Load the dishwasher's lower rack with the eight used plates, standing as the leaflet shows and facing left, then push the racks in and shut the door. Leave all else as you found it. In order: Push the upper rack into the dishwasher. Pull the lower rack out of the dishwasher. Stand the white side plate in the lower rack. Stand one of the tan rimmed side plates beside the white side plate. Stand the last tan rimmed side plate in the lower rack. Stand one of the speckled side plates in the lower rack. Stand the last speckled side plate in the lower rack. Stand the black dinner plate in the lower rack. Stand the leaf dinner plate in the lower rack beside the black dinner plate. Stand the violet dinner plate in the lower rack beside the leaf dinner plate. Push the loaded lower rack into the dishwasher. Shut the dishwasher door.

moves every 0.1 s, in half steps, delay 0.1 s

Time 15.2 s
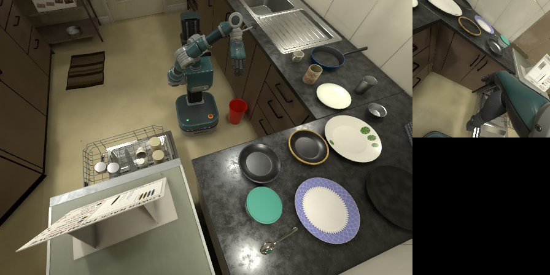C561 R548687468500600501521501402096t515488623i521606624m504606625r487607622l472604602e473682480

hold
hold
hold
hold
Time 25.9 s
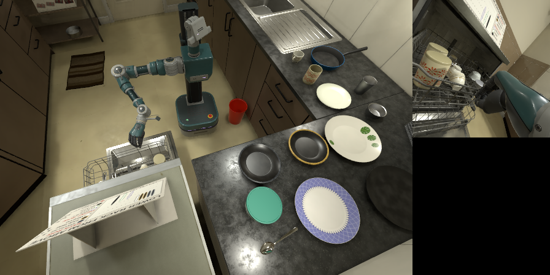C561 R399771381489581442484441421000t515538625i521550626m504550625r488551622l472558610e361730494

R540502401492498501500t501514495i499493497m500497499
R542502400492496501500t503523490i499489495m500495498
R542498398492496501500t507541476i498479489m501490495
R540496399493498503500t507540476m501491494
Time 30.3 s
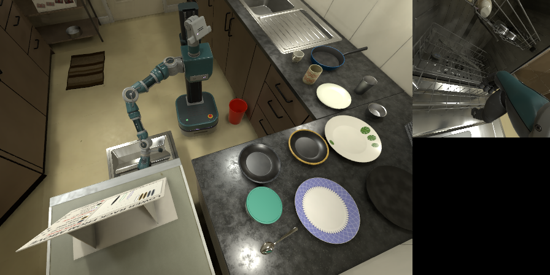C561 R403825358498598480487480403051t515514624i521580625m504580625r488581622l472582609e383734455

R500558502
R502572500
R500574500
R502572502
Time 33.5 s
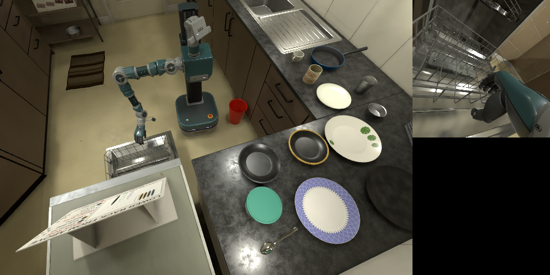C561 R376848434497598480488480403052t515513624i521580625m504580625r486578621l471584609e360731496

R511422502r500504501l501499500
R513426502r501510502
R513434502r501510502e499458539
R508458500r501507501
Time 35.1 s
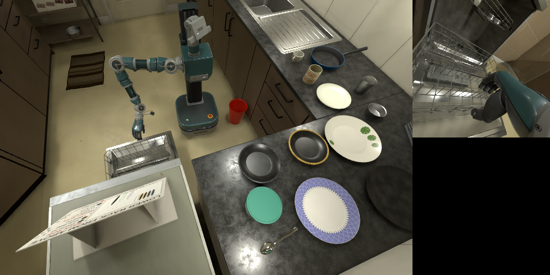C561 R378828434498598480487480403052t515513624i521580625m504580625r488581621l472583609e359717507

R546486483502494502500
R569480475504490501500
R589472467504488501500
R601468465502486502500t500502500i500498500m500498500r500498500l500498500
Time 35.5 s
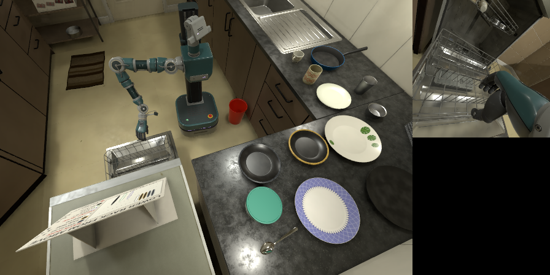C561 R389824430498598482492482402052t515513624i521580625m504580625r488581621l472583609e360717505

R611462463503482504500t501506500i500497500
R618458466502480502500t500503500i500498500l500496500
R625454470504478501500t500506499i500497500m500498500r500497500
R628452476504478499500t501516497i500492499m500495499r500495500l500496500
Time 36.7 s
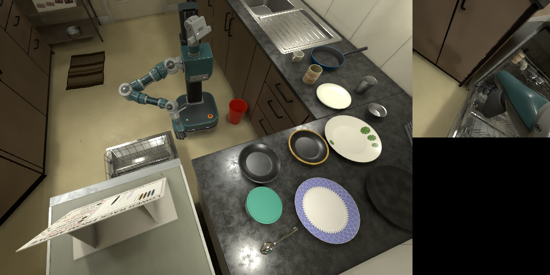C561 R466793418507599488540486409021t516532623i521567625m504570625r488570621l472571609e372747473

R608418510499474492500t500504499i500497499m500499500
R603414509499474492500t501512497i500494498m500498499
R587420510499476494500t500498500i500500501m500499500
R571430507499480494500i500502501
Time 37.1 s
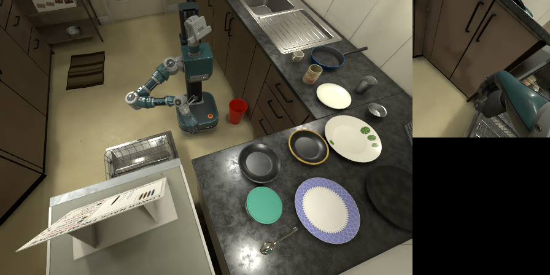C561 R488775420514598490556483419015t516535622i521563624m504568625r488568621l472570609e385749456

R550450505499486494500t499491502
R531468504499492496500i500501500e521488480
R514486501e506490491
hold
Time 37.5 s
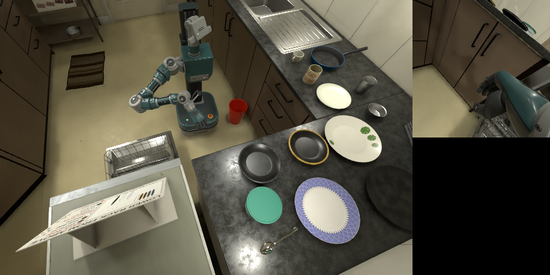C561 R497766420518598491562481424025t515527624i521566625m504567625r488568621l472570609e394747448

hold
hold
R500496502
R502488502e498492502
R502478502e498480502
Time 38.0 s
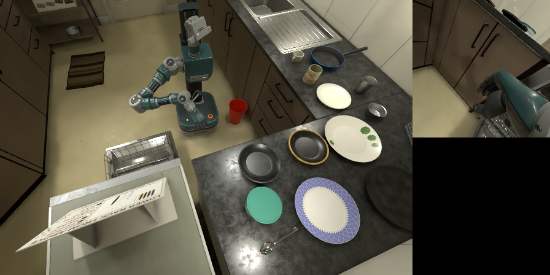C561 R497766420518598491562481424025t515527624i521566625m504567625r488568621l472570609e394746448

R502468502e498468502
R500460502e496460503
R500450502e496450501
R500444502e498448498
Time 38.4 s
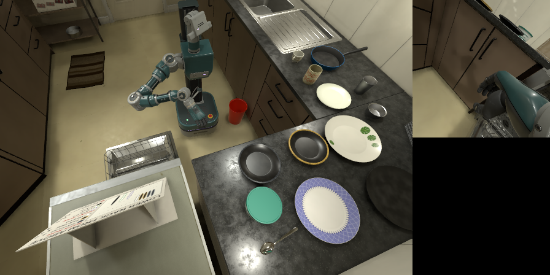C561 R498757420518598491562481424025t515527624i521566625m504567625r488568621l472570609e394737448

R500448502e500454498
R502456502e500462500
R502460502e498462502
R502454502e498456502
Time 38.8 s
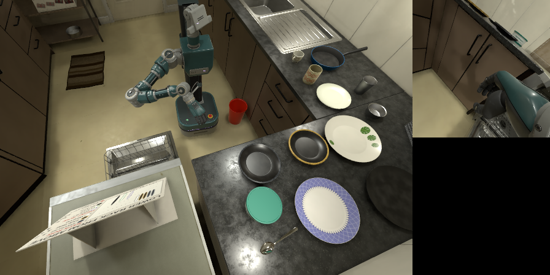C561 R498748420518598491562481424025t515527624i521566625m504567625r488568621l472570609e394730447

R500452502e496454503
R500454502e496454503
R501456504e496456503
R503456504e498456502
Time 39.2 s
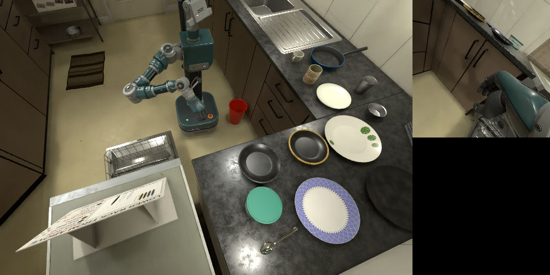C561 R497737420518598491562481424025t515527624i521566625m504567625r488568621l472570609e394718447

R502452502e498454500
R502456502e498456502
R500456502e496456503
R500456502e496456503
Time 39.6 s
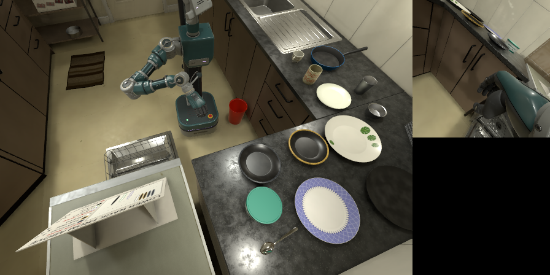C561 R498729420518598491562481424025t515527624i521566625m504567625r488568621l472570609e394711447

R500454502e498456502
R502454502e498456502
R502454502e498454502
R502460502e496456503
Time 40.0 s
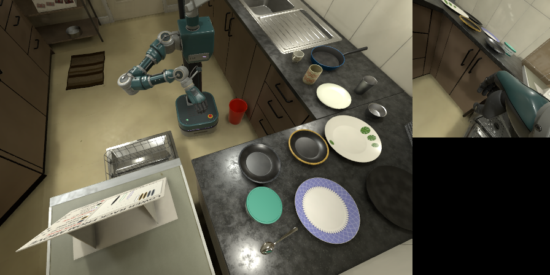C561 R498719420518598491562481424025t515527624i521566625m504567625r488568621l472570609e394702447

R500470502e495464505
R500482502e495480505
hold
hold
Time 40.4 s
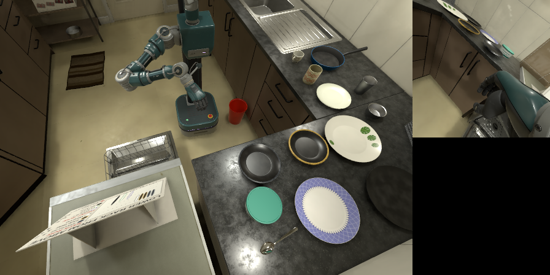C561 R497714420518598491562481424025t515527624i521566625m504567625r488568621l472570609e394694448

hold
B502500504
B508500513
B517500527
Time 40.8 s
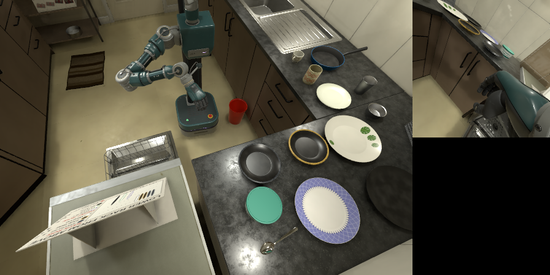C561 R498714420518598491563481424025t515527624i521566625m504567625r488568621l472570609e394694447

B527500541
B535501553
B541501562
B546502570
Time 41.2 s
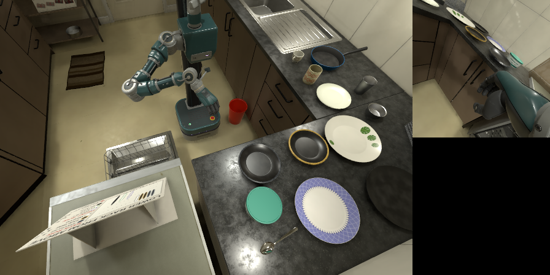C561 R516714411519598493572481433025t515527624i521566625m504567625r488568621l472570609e407694429

B549503575
B550503577
B549503577
B548503574
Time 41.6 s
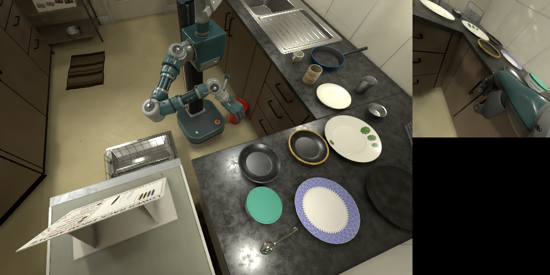C561 R549714402520598498585481450025t515527624i521566625m504567625r488568621l472570609e438694396

B545503569
B540502561
B533501552
B525500540
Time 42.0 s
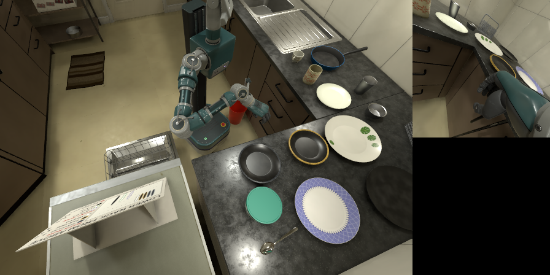C561 R580714401520598502593481468025t515527624i521566625m504567625r488568621l472570609e473694372

B517500527
B508500513
hold
R499498504
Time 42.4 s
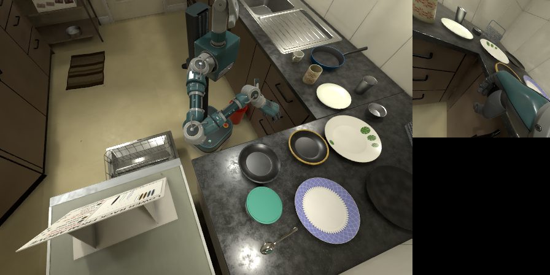C561 R590714402520598503595481475025t515527624i521566625m504567625r488568621l472570609e490694364

hold
hold
R510490508500498500500
R515476517500494498500
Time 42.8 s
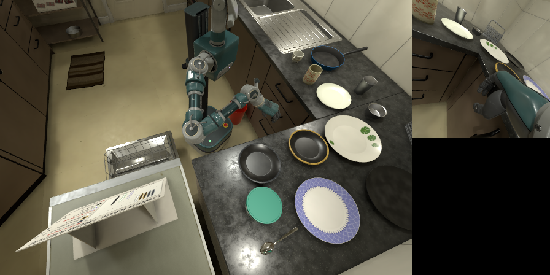C561 R590713403520598503595481475025t515527624i521566625m504567625r488568621l472570609e490694364

R532454531499490496500
R549434542501484494500
R566416551500480492500
R577408555498480490500
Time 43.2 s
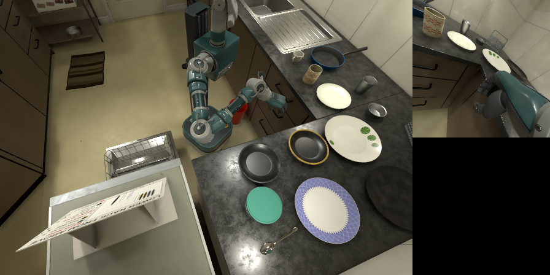C561 R598703409523597505596478483025t515527624i521566625m504567625r488568621l472570609e499692364

R586406555497480486500
R590412556497480484500
R597426553495482483500e591466530
R610442553494482481500e588474536
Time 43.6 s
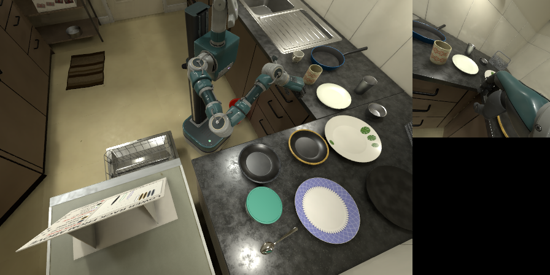C561 R617684420531595508595469498025t515527624i521566625m504567625r488568621l472570609e520684368

R617470551494484479500e581494542
R617498549496488476500e574516545
R603530542496490476500e554536539
R583550531496492480500
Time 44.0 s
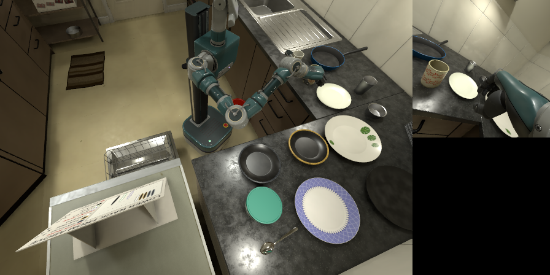C561 R641679431543590508589456509025t515527624i521566626m504567625r488568621l472570609e538681377

R555544522497496484500
R529532515500498490500
R512518508
R503506504500500498500
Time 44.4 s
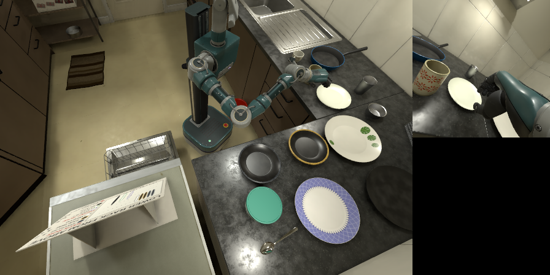C561 R652687435551586509585448513025t515527624i521566625m504567625r488568621l472570609e545689382

hold
hold
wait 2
R499500504
hold
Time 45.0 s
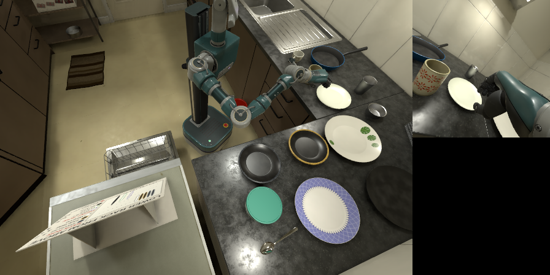C561 R652687435551585508584448513025t515527624i521566625m504567625r488568621l472570609e545689382

hold
hold
R514544501500500492500
R529586501503500483500
R537608503503500481500
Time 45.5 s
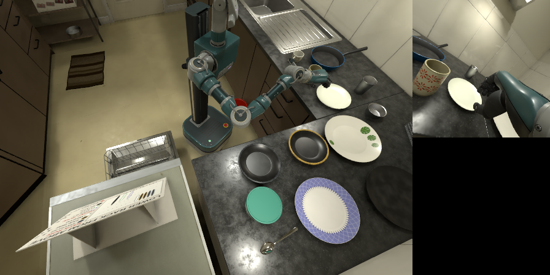C561 R653690435553584508583446513025t515527624i521566626m504567625r488568621l472570609e544692383

R538600507503500481500
R538576509502502487500
R538548507501502494500
R538520507
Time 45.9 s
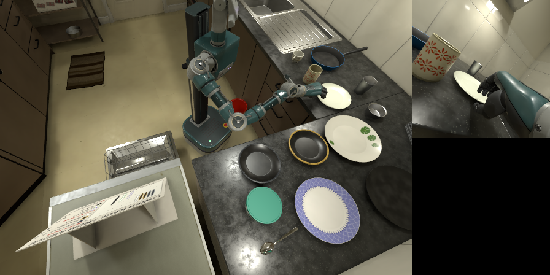C561 R662710435563577510577437511025t515527624i521566626m504567625r488568621l472570609e543710389

R538510505
R538508505
R536508506t500500501i500497500m500497500r500498500l500497500
R525508503t500497501i500495500m500495500r500496500l500495500e516488511
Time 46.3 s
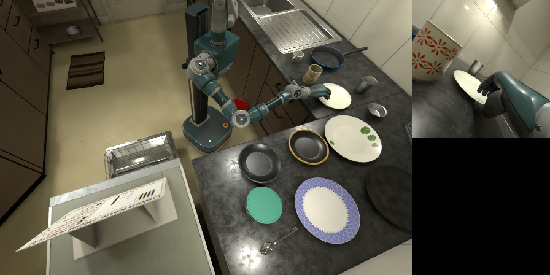C561 R670712436564576510576436511022t515530624i521566626m504567625r488568621l472570609e548709394

R513506504i500494500m500495500r500496500l500495500
R505504503i500494500m500495500r500496500l500495500
R505504503i500494500m500495500r500496500l500495500
R505502503i500494500m500495500r500496500l500495500
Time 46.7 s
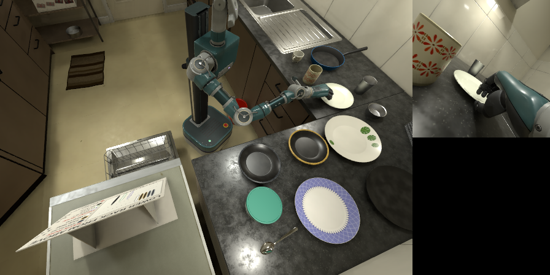C561 R673713437564576510576436511015t515531624i521561626m504562625r488564621l472564609e550708395

R505500503i500494500m500495500r500496500l500495500
R504498501i500494500m500495500r500496500l500495500
R502498502i500495500m500495500r500496500l500495500
R500496502t500501500i500498499m500499500r500495500l500494500
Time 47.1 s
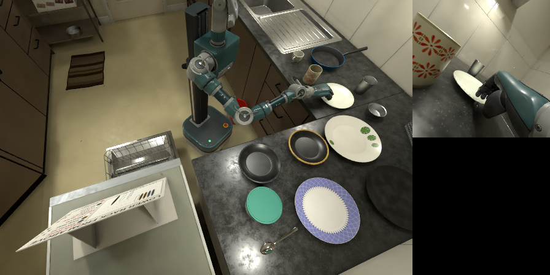C561 R674712437564577510576436511011t515529624i521554626m504555626r488559621l472558609e551707396

R498494502t500511497i499494497m500498498r500491500l501494500
R498492502t502526491i499487493m501495496
R498488502t504538482i499484490m501491495
R498482502t505537481i498481488m501492496l500499500
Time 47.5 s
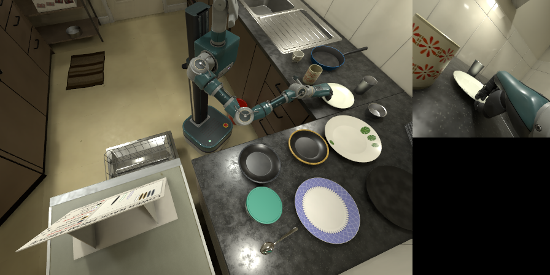C561 R674711437563577510576436511002t515532623i521547625m504552624r488550622l473551609e551706396

R498476502499500504500t504535482i497477487m500493497r501493496l500498500
R498462502497500515500i498475487m500491496r501492496
R498450502495500527500
R498438502494500534500t504535482r501495497
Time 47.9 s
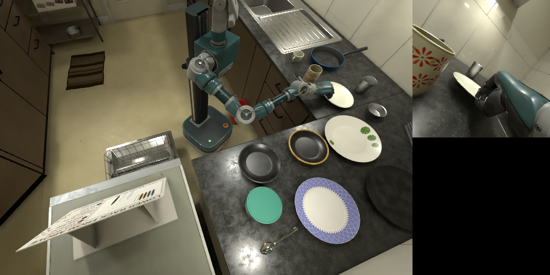C561 R674706437560579509578439511000t516536623i521549625m504549623r488549621l473549609e553701395

R496432503494500536500e530378507
R493416503496500531500
R488400500497500525500
R484394503497498519500i498475485r500498499e499356516
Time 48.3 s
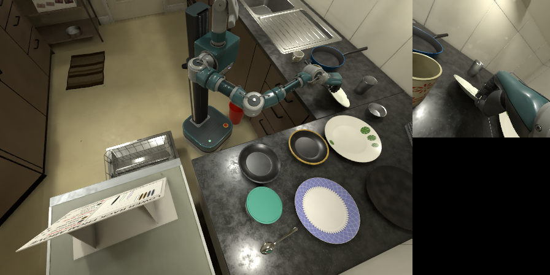C561 R673693437540591506590459513000t516536623i521549625m504548623r488548620l473549609e559678396

R484394499499500514500e487342517
R484390493497502517500e491368538
R487398498498500523500t503531483i497473484r501496499e508410564
R493408503498500521500t503530484i497471484m501491494e518438576
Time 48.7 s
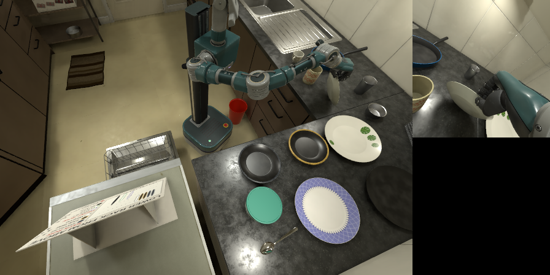C561 R669671436527596504595472514000t517539622i521551625m504549624r487548621l473549609e558650401

R495428505497500519500e525462581
R496438503497500519500
R496452503497500515500
R496478503
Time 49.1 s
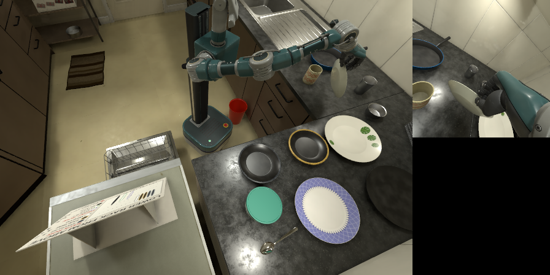C561 R668654436513599503598487515000t517539622i521550626m503548623r488548621l473549609e562639418

Rt501530484i497471483m502491494r501496498
hold
R496498499
B501500495
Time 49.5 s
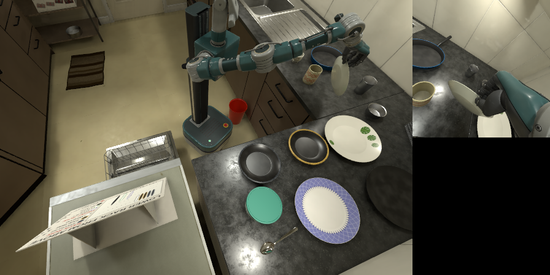C561 R668652436509600502598490515000t517538622i521550625m504548623r488548621l473549609e564638425

B503498482
B507495464
B511492448
B514491438
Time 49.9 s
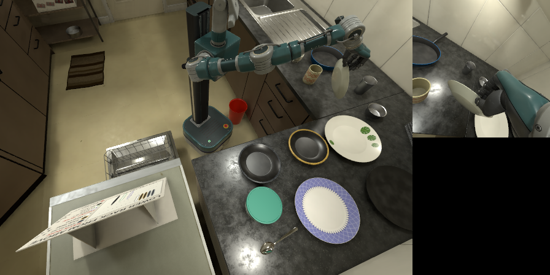C561 R665652428510600501599490510000t517538622i521550625m504548623r488547621l473549609e561638421

Rt501530485m501490494 B514491436
B513492440
B510493451
B507495468
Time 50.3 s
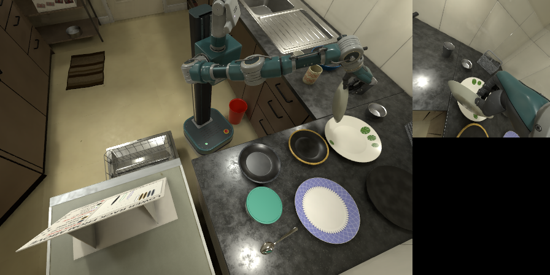C561 R653652392510600500599490492000t517538622i521550625m505548623r488547621l473549609e550638405

B503498487
hold
hold
hold
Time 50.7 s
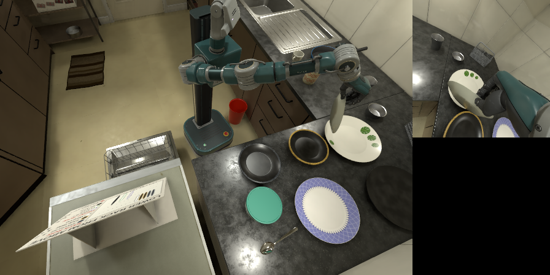C561 R647652382510600499598490486000t517538622i521550625m506548623r488547621l473549609e545638400

hold
hold
Rt500530485r500497499
hold
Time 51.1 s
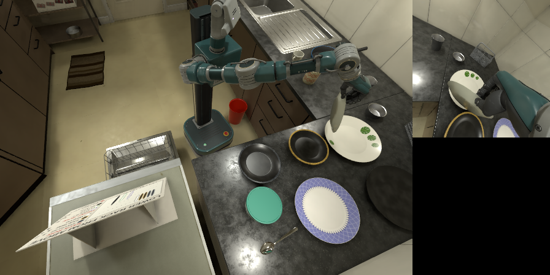C561 R648652382510600499599490486000t517538622i521550625m506548623r488547621l473549609e545638401

hold
R493496505500498500500
R485492509500492500500
R475484517502486500500
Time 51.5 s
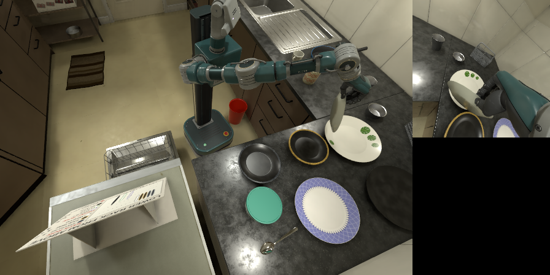C561 R648652383510600499599490486000t517538622i521549625m506548623r488547621l473549609e545638400

R462480527502480502500
R448480538504472501500e457490455
R435484543506464501500t499530486i497471483m499490493r501496498e445496443
R417494544506460499500e434510429
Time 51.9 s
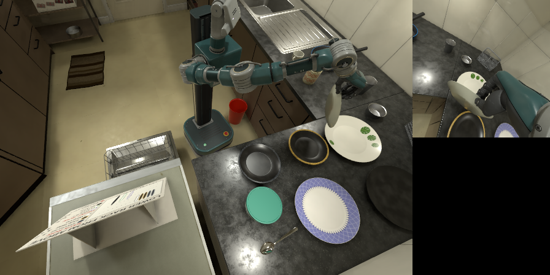C561 R641649388509600502600491501000t517538622i521549625m506548623r488547621l473549609e538636393

R403508547508456499500e426528422
R390526543508456500500e420542419
R383542538508458500500e416556422
R380558533510462498500e411568427
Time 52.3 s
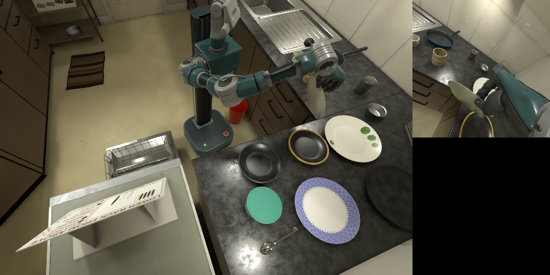C561 R621650397508599509595490530000t516537623i521549625m506548623r488547621l473549609e522641377

R379568527510466500500
R380576521508472500500
R381582514506476501500
R384586510506480501500e398578468
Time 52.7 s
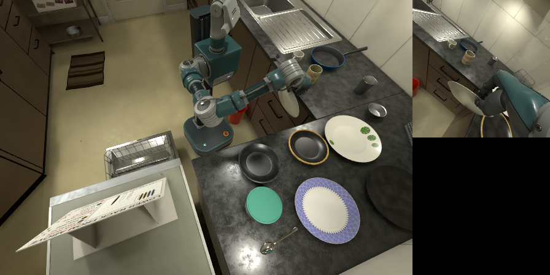C561 R596664402506599515585487551000t516537623i521549625m506548623r488547621l473549609e503656363

R387586505507482503500e399574480
R389584503507484503500e397570491
R388582499505486503500e390566500
R385578495503490504500e380556512
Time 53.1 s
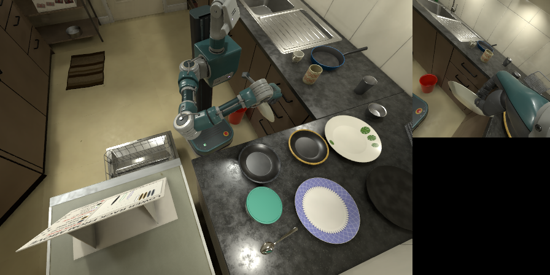C561 R571682403504598520577485561000t516537623i521549625m506548623r488547621l473549609e481671358

R383578494501492504500e374552524
R384576487501494504500e371542537
R385576481501496504500e371532551
R384574477499498506500e373518562
